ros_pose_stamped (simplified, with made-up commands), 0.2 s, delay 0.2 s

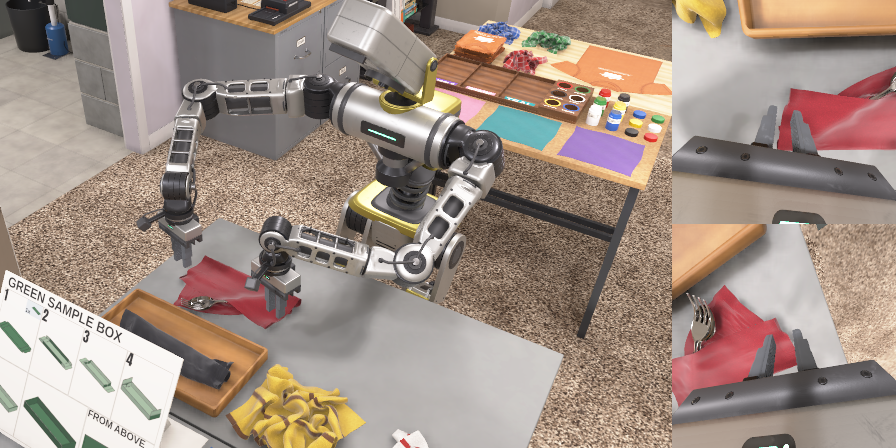R 458 -321 874, 2 0 -100, -15 -99 0, 25. L 453 -35 873, 1 0 -100, -15 -99 -1, 21. Base. Camera 1328 688 1952, -67 -44 -59, -58 81 5
right_pose: {position: {x: 0.4584, y: -0.3213, z: 0.8745}, orientation: {x: 0.997, y: -0.076, z: 0.008, w: 0.001}}
right_gripper: {position: 0.0253}
left_pose: {position: {x: 0.4534, y: -0.0350, z: 0.8731}, orientation: {x: -0.997, y: 0.074, z: -0.004, w: 0.002}}
left_gripper: {position: 0.0209}
base: {forward: 0.0000, left: 0.0000, turn_left: 0.000}

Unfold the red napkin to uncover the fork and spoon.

right_pose: {position: {x: 0.4632, y: -0.3165, z: 0.8561}, orientation: {x: 0.999, y: 0.035, z: -0.001, w: 0.001}}
right_gripper: {position: 0.0223}
left_pose: {position: {x: 0.4632, y: -0.0402, z: 0.8551}, orientation: {x: -0.999, y: -0.036, z: 0.002, w: -0.001}}
left_gripper: {position: 0.0249}
base: {forward: -0.0002, left: 0.0000, turn_left: 0.000}
